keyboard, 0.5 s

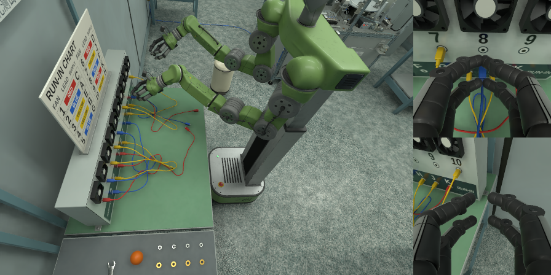R -218 723 1044, -76 56 -33, -40 0 92, 15, tips 18 -16 147, 18 15 147, -18 16 146, -18 -16 147. L -273 775 767, -83 55 -6, -7 0 100, 0, tips 18 4 145, 18 -5 146, -18 -7 146, -18 8 146. Base. Camera 941, 9 82 56, 99 -11 0

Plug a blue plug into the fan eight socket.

L> a22 f1 s1 l1
